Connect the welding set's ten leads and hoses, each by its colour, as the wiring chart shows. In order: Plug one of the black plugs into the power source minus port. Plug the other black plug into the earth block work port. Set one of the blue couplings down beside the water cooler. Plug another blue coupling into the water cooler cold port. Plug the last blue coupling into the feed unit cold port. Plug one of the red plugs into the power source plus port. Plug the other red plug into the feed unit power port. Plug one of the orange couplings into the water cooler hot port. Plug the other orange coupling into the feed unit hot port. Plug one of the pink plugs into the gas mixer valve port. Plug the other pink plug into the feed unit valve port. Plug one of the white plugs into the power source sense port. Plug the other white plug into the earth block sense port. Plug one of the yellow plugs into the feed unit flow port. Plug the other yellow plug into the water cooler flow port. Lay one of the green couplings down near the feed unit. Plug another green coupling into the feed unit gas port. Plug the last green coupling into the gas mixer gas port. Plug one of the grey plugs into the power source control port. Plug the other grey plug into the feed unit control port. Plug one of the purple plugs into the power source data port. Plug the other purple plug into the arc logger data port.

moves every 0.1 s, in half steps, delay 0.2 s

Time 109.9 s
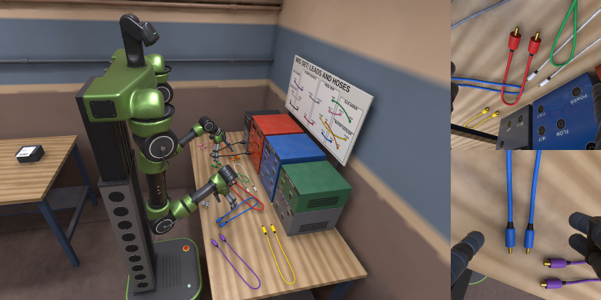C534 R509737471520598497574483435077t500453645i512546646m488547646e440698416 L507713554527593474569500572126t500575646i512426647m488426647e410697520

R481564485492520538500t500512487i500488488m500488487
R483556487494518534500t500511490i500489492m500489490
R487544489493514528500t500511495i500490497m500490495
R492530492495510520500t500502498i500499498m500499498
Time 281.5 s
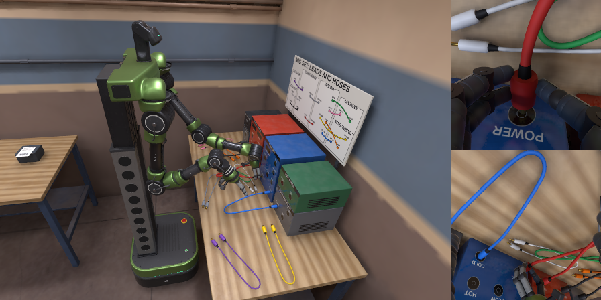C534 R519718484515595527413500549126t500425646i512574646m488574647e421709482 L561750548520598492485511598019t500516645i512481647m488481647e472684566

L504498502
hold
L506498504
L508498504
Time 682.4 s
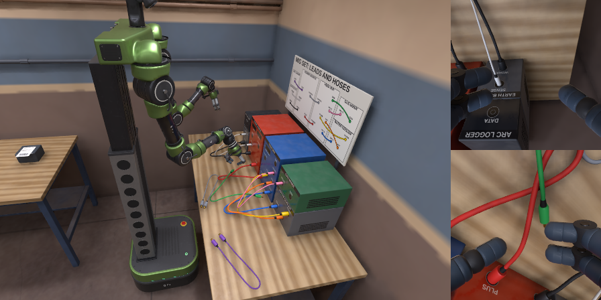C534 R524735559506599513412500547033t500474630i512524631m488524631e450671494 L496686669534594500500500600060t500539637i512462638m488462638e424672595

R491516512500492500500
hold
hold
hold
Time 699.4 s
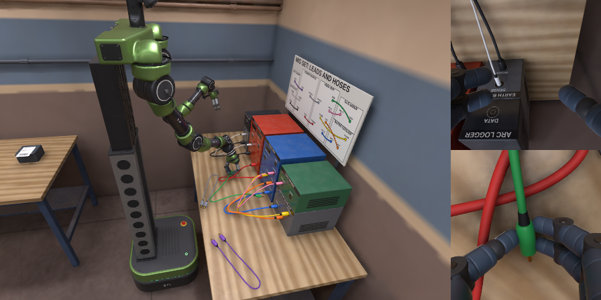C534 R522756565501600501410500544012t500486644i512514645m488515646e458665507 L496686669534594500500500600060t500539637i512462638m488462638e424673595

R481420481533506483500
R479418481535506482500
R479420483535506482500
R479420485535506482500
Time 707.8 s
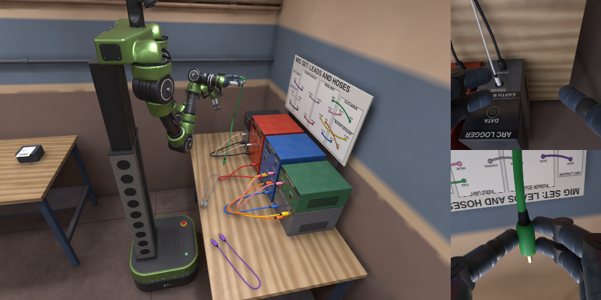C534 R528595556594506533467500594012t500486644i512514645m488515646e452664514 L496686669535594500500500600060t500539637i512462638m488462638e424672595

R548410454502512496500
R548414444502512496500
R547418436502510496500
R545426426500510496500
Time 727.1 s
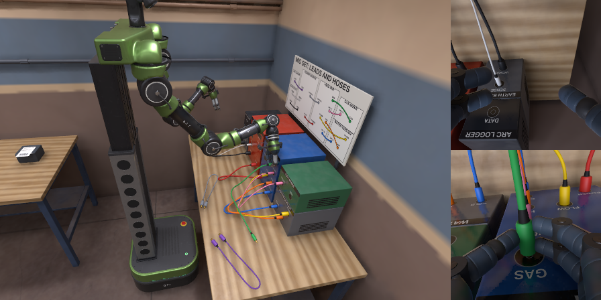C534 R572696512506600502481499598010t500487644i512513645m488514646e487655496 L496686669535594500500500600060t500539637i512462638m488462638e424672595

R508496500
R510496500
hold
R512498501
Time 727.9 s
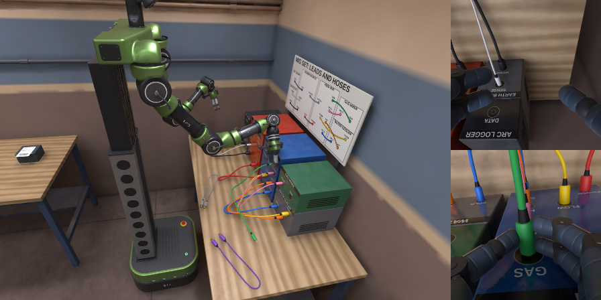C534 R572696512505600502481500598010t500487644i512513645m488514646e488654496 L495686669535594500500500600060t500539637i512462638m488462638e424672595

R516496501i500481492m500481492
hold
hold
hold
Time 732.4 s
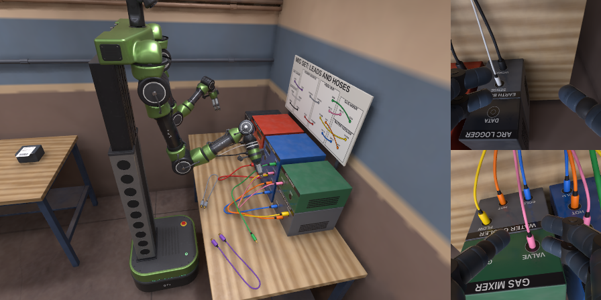C534 R550687477535593502495500600030t500476645i512523646m488522646e452672477 L496686669534594500500500600060t500539637i512462638m488462638e424672595

R482508455500508498500
hold
hold
hold
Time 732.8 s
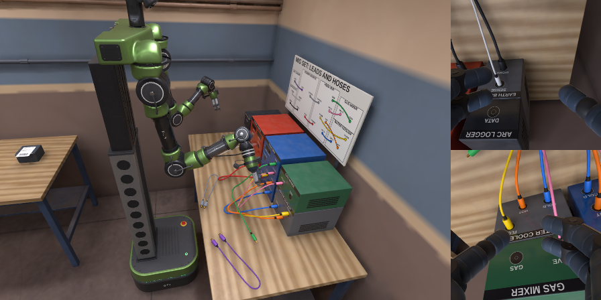C534 R546689467537593500500499600030t500476645i512523646m488522646e447673475 L496686669534594500500500600060t500539637i512462638m488462638e424672595

hold
hold
B500496500
B500483500
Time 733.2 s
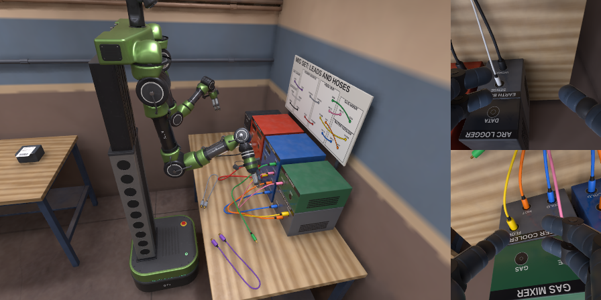C534 R546689466537593500501500600030t500476645i512523646m488522646e447673475 L496686669534594500500500600060t500539637i512462638m488462638e424672595

R498500494 B500469500
B500462501
B500467500
B500480500
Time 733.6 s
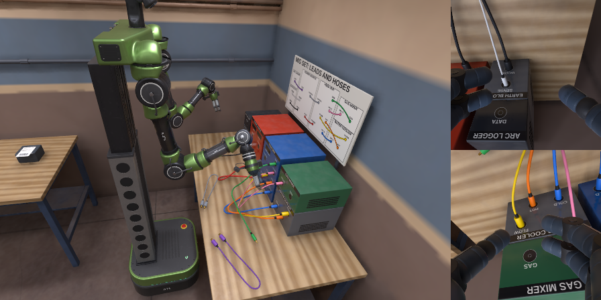C534 R548689456537593500501500600030t500476645i512523646m488522646e449673464 L498687659535594500500500600060t500539637i512462638m488462638e426673584

hold
hold
hold
hold
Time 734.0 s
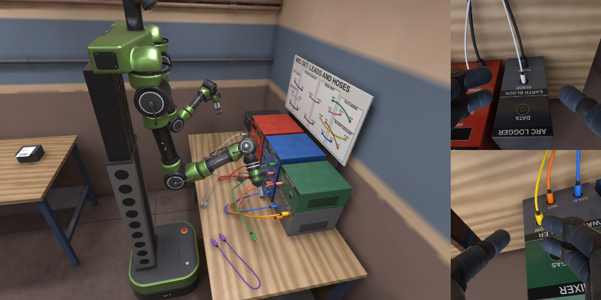C534 R549690449537593500501499600030t500476645i512523646m488522646e450673459 L499686652534594500500499600060t500539637i512462638m488462638e427672579

R500502488500500500500
R501504484
hold
hold
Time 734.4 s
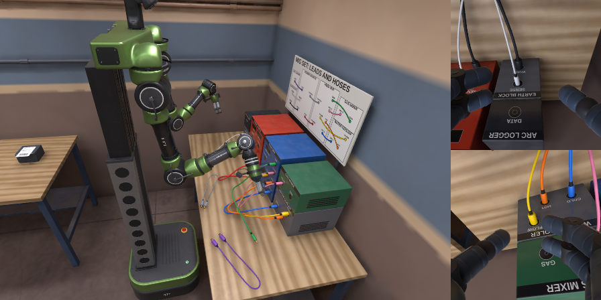C534 R549689451537593500501500600030t500476645i512523646m488522646e450673460 L499686654535594500500500600060t500539637i512462638m488462638e427673579

hold
hold
hold
hold
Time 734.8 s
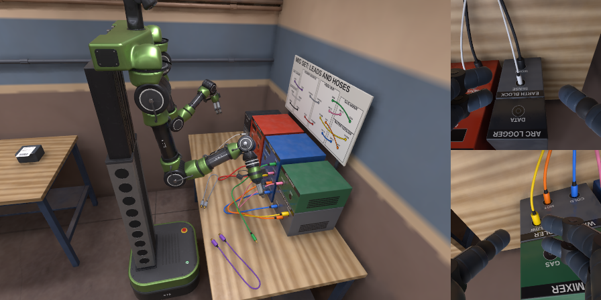C534 R549689451537593499501500600030t500476645i512523646m488522646e450673460 L499686654534594500500500600060t500539637i512462638m488462638e427672579

hold
Rt500500501m500501501
Rt500491503i500508503m500509503
Rt500478504i500523504m500523504
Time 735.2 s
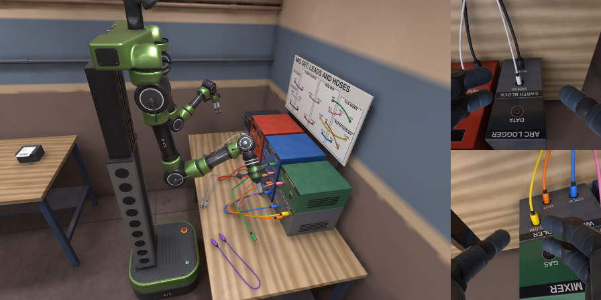C534 R549689451537593500501500600030t500476645i512523646m488523646e450673460 L499686653534594500500500600060t500539637i512462638m488462638e427672579

Rt500461503i500540503m500541502
Rt500460499i500540499m500543498
Rm500531496
Rt500483496i500517496m500516496
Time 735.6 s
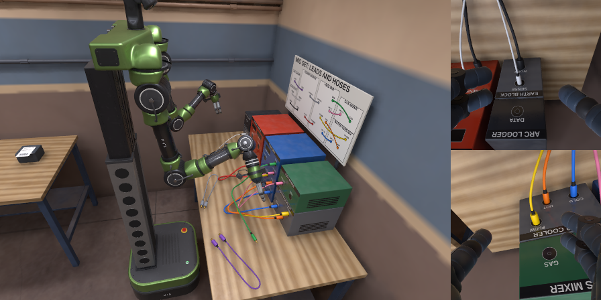C534 R549689451537593499501500600099t500442650i512557651m488558651e450673460 L499686654534594500500500600060t500539637i512462638m488462638e427672579

hold
hold
R498506496500502502500t500503499i500498499m500497499
R498518492500506502500t500505502i500496501m500496501
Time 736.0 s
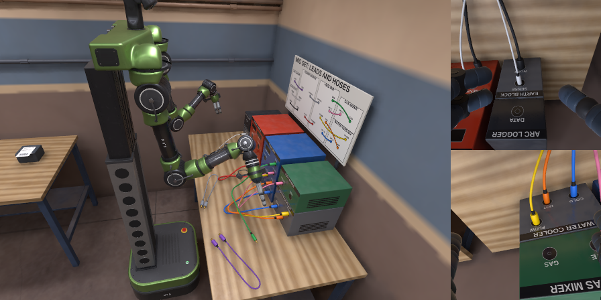C534 R549689451537593500501500600126t500425646i512573647m488573647e450673460 L499686653534594500500500600060t500539637i512462638m488462638e427672579

R495538486500514506500t500502500i500498500m500498500
R493560478500522508500t500508499i500492499m500492499
R493576472502530512500t500509498i500490499m500490499
R493588468502534512500t500509499i500490499m500490499
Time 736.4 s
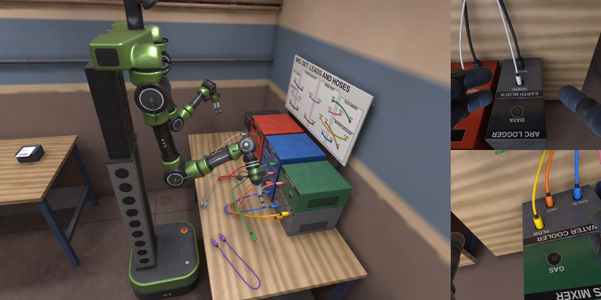C534 R549695449535594497507500600122t500430647i512569647m488569647e451673460 L499686653534594500500500600060t500539637i512462638m488462638e427672579

R493586470502538512500t500510500i500489500m500489500
R491582474502540510500t500512500i500488500m500488500
R489572480502540508500t500512500i500488500m500487500
R489566484502540506500t500511499i500489499m500488498
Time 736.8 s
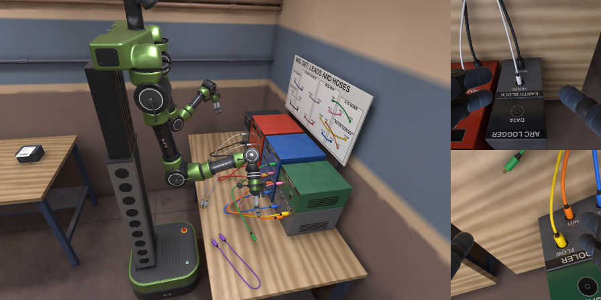C534 R548708444528596493526500596095t500443646i512555647m488555647e453673459 L499686653534594500500500600060t500539637i512462638m488462638e427672579

R490560488502540506500t500511495i500488494m500488493
R492558490502542506500t500512490i500488489m500487487
R492558490502542504500t500514485i500487485m500487486
R492558490502542504500t500512488i500489489m500489490
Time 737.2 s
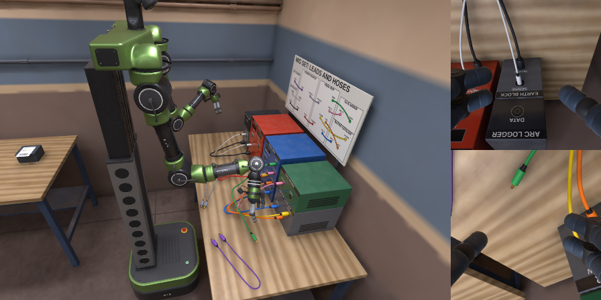C534 R546719442522597488547500588064t500458642i512539642m488538640e457672459 L499686653534594500500500600060t500539637i512462638m488462638e427672579

R492560490502542504500t500510492i500495493m500496495
R494562492504542504500t500503497i500497498m500497499
R498564492504540504500t500504499i500495499m500496499
R500568492504540504500t500504498i500497499m500497499
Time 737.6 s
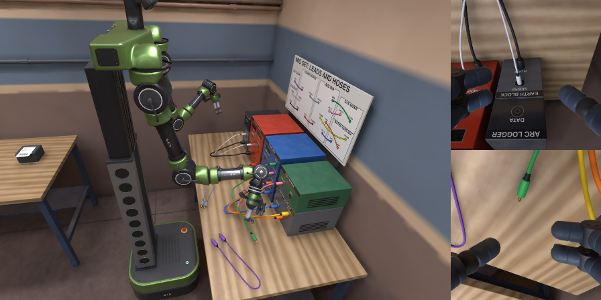C534 R545729441517597485567500575042t500470630i512529630m488529631e461671459 L499686653534594500500500600060t500539637i512462638m488462638e427672579

R504572494506540504500t500510496i500493498m500493498
R504576494506540504500t500505500i500495500m500495500
R506574494506538504500t500500501i500499501m500499501
R506566494506534504500t500503500i500497500m500497500
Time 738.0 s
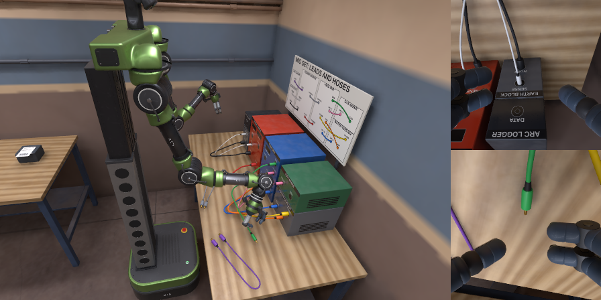C534 R546740440511598484581500558029t500477627i512524629m488523629e469669458 L499686653534594500500500600060t500539637i512462638m488462638e427672579

R504552496504528502500t500500502i500499501m500499501
R502534498504518500500t500503499i500498499m500498499
R500520498502510500500t500499501i500500501m500500501
hold
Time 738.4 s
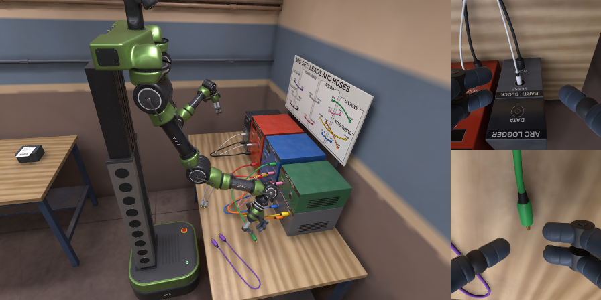C534 R547750439507599485590500544027t500478629i512522630m488522630e477665457 L499686653534594500500500600060t500539637i512462638m488462638e427672579

Rt500499501i500500501m500500501
hold
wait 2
R498508500e504508500 L498508500e502508502
R498520500e504520500 L498520500e502520502
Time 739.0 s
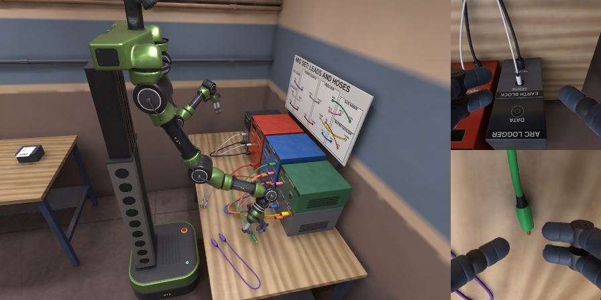C534 R547751439507599486591500542028t500477629i512522631m488522631e479665457 L499686653534594500500500600060t500539637i512462638m488462638e427672579

R498528500e504528500 L498528498e502530502
R498524500 L498524498
hold
hold
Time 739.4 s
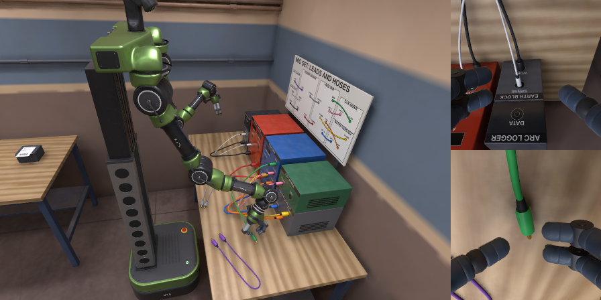C534 R547755439507599486591500542028t500477629i512522631m488522631e479668457 L499689653534594500500500600060t500539637i512462638m488462638e427676579

R498500498
hold
hold
hold
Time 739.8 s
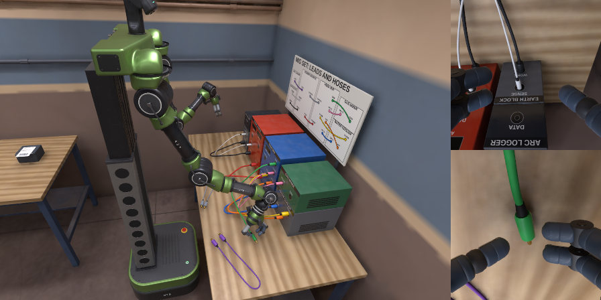C534 R547756439507599486591500542028t500477629i512522631m488522631e479669457 L499691653534594500500500600060t500539637i512462638m488462638e427676579

hold
R498502500502500502500
R498504500506498502500
R498506500510498504500
R498506502512496506500
R498506502512496506500
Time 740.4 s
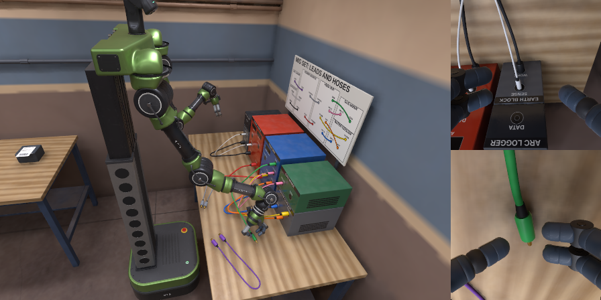C534 R547756439506599488590500543028t500477629i512522631m488522631e480668456 L499691653534594500500500600060t500539637i512462638m488462638e427676579

R498506502514494507500
R498508502514494507500
R500506500514494507500
R498506500514496507500
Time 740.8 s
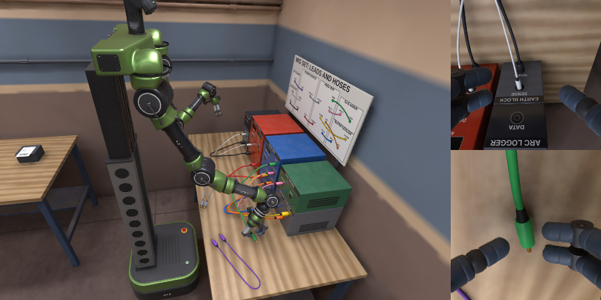C534 R547758440502600496589500545028t500477629i512522631m488522631e482667455 L499691653534594500500500600060t500539637i512462638m488462638e427676579

R498506502514496507500
R498506502512496506500
R498506502512496506500
R498506500
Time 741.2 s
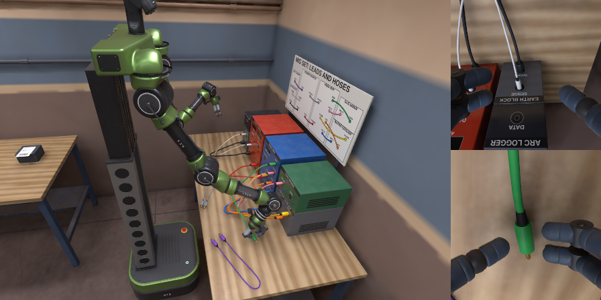C534 R547759440498600503588500547028t500477629i512522631m488522631e486664454 L499691653534594500500500600060t500539637i512462638m488462638e427676579

R498506500
R496508498502498502500e512496498
R498508500
R498506500
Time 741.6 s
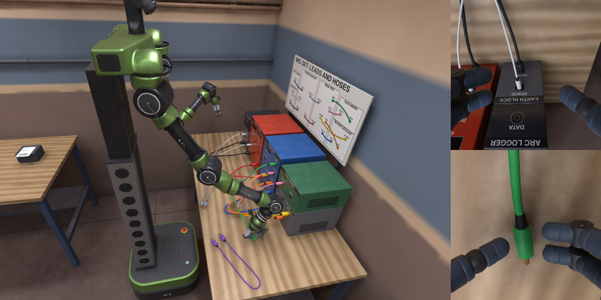C534 R547760440496600507587500548028t500477629i512522631m488522631e489663453 L499691653534594500500500600060t500539637i512462638m488462638e427677579

R500506500
R498506500
R498506498
R498506498
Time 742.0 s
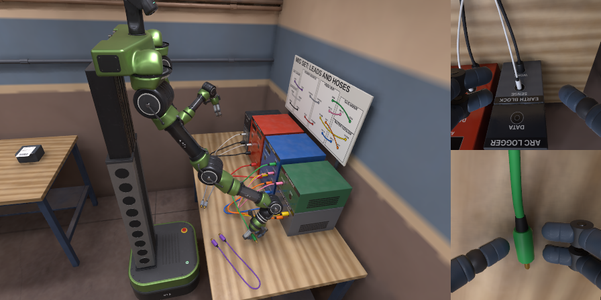C534 R547762440496600507587500549028t500477629i512522631m488522631e490662453 L499691653534594500500500600060t500539637i512462638m488462638e427677579

R498506498
R498504500
hold
R496502500
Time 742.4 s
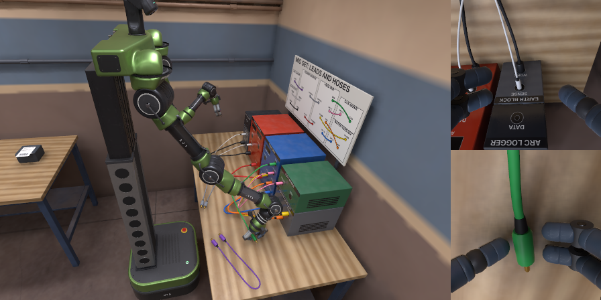C534 R547763440496600507587500549028t500477629i512522631m488522631e492661452 L499691653534594500500500600060t500539637i512462638m488462638e427677579

R498502500
R498504500
hold
R498498500
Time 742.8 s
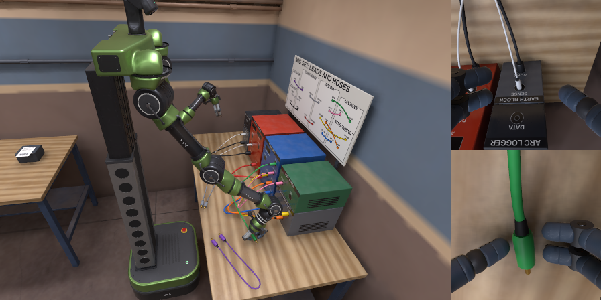C534 R547763440496600507587500549027t500477629i512522631m488522631e492661452 L499691653534594500500500600060t500539637i512462638m488462638e427677579

hold
hold
hold
hold
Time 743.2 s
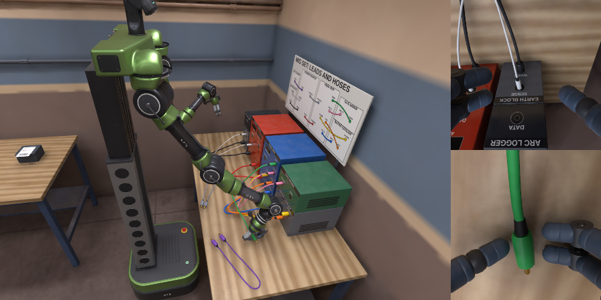C534 R547763440496600507587500549027t500477629i512522631m488521631e492661453 L499691653534594500500500600060t500539637i512462638m488462638e427677579

hold
Rt500502501i500498500m500498500
Rt500502499i500498499m500498499
R498498498t500505498i500496498m500496498
Rt500501500i500499500m500499500
Rt500502501i500498501m500498501
Rt500503501i500496501m500496501
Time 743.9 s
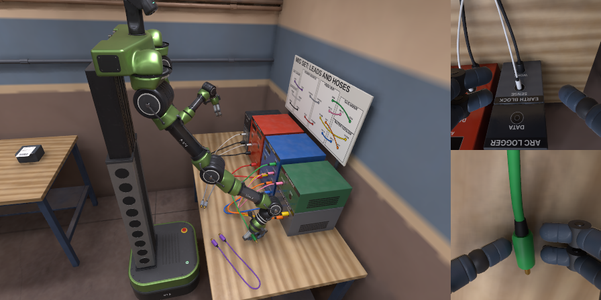C534 R547763440496600507587500549021t500481628i512519630m488519630e492661452 L499691653534594500500500600060t500539637i512462638m488462638e427677579

Rt500504500
Rt500505500i500495500m500495500
Rt500505500i500495500m500495500
Rt500500501i500495500m500495500
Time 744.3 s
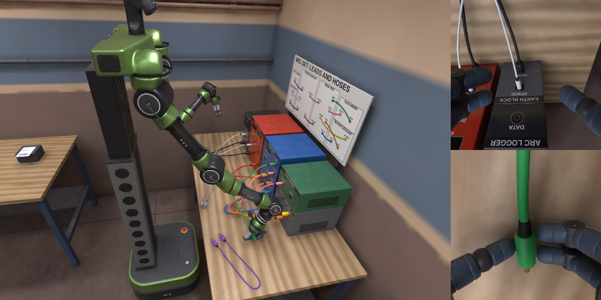C534 R547763440496600507587500549015t500484629i512516631m488515631e492661452 L499691653534594500500500600060t500539637i512462638m488462638e427677579

Rt500502499i500498499m500498499
Rt500505496i500496497m500496497
Rt500509494i500495496m500495496
Ri500494496m500494496
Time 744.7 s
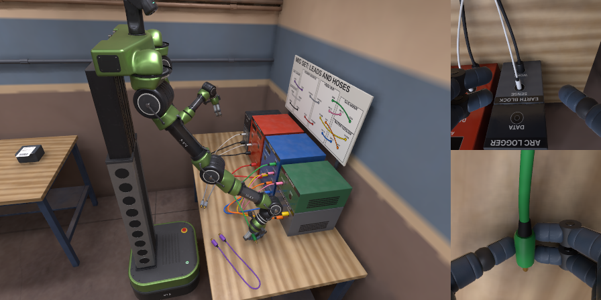C534 R547763440496600507587500549012t500484630i512514631m488514631e492661452 L499691653534594500500500600060t500539637i512462638m488462638e427677579

Rt500509495i500494497
Rt500508496
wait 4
R496496500
hold
hold
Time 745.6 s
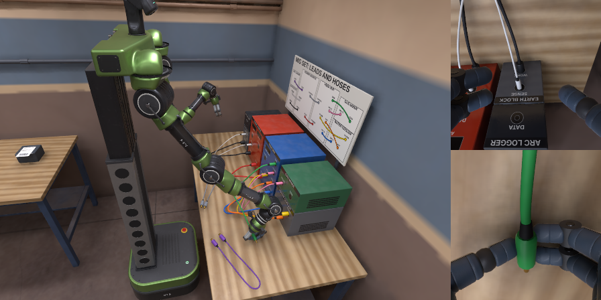C534 R547763440496600507587500549010t500486628i512513630m488513630e492661452 L499691653534594500500500600060t500539637i512462638m488462638e427677579

hold
hold
R498494502
R498486502498496498500
R498472502494492496500
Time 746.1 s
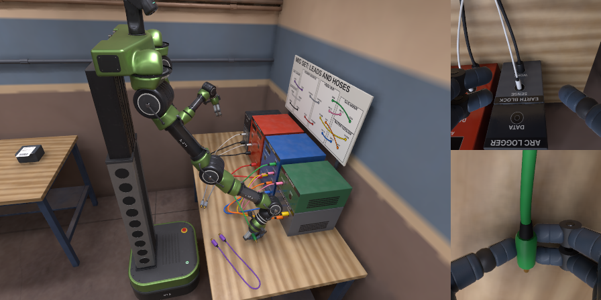C534 R547763440496600507587500549010t500486628i512513630m488513630e491662453 L499691653534594500500500600060t500539637i512462638m488462638e427677579

R496460502490488492500
R496452504488484492500
R494452504488478493500
R496454506490474492500
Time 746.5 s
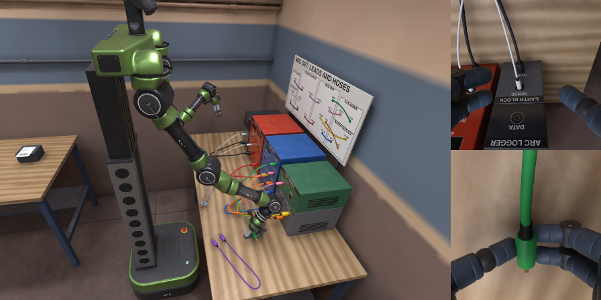C534 R547759441498600503585500553010t500486628i512513630m488513630e483667455 L499691653534594500500500600060t500539637i512462638m488462638e427677579

R496458504492474492500
R496462504492472492500
R496464504492472492500
R498464504494472492500
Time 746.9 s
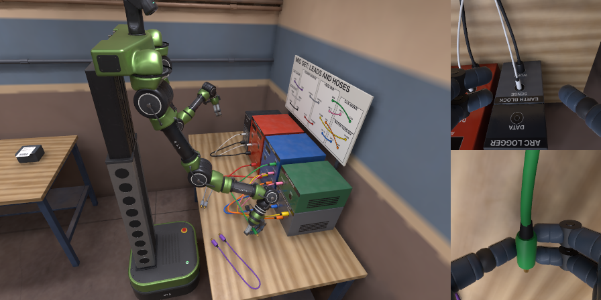C534 R546752441502600498577500564010t500486628i512513630m488513630e475671457 L499691653534594500500500600060t500539637i512462638m488462638e427677579

R498464504494472494500
R498464504494472494500
R498464504494472492500
R500462504494472492500
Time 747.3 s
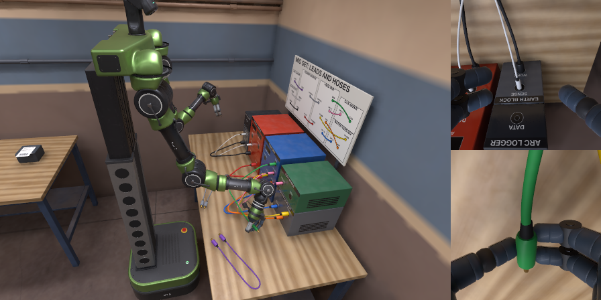C534 R547746442507600495566500575010t500486628i512514630m488513630e469673458 L499691653534594500500500600060t500539637i512462638m488462638e427677579

R502462504496472492500
R504462506496470494500
R506462508496470494500
R508462508498470494500
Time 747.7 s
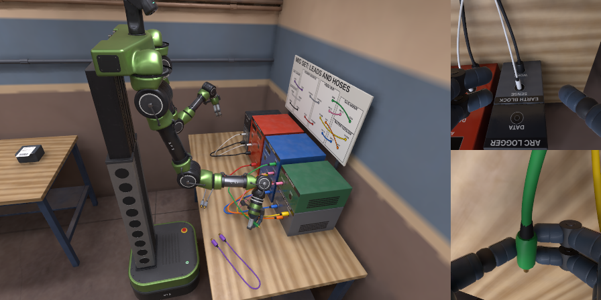C534 R547740443512599493553500585010t500486628i512514630m488513630e464675459 L499691653534594500500500600060t500539637i512462638m488462638e427677579

R510460508498470494500
R510460510498470496500
R510460510498470496500
R510458508498472494500
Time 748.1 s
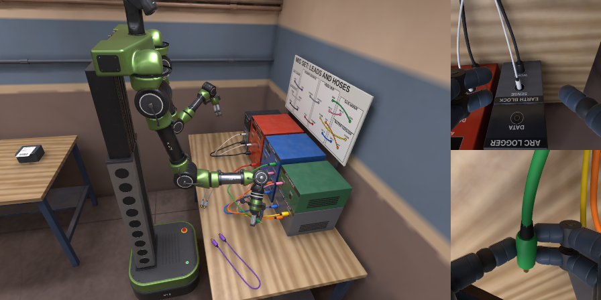C534 R549734444515599494539500592010t500486628i512514630m488513630e460676459 L499691653534594500500500600060t500539637i512462638m488462638e427677579

R510458508500472494500
R512460509500470494500t500507497m500493497
R514460509500470494500
R516460511500470494500
